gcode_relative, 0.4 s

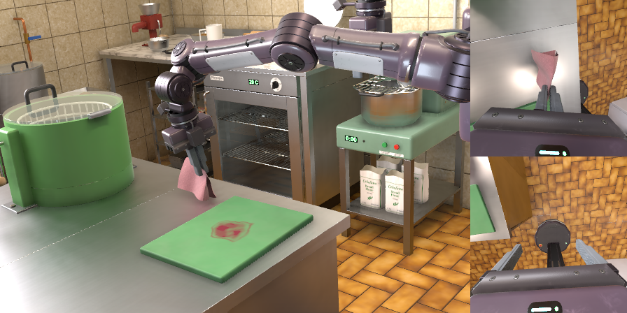R 375 31 1152, 0 0 -100, 0 -100 0, 110. L 631 365 960, -5 -20 -98, -28 -94 21, 5. Camera -352 1247 1443, 66 -67 -33, -73 -68 -9

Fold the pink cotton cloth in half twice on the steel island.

T2 G91 G1 X-1.6 Y-69.6 Z4.7 A-5.2 B1.9 C9.3 S4.3
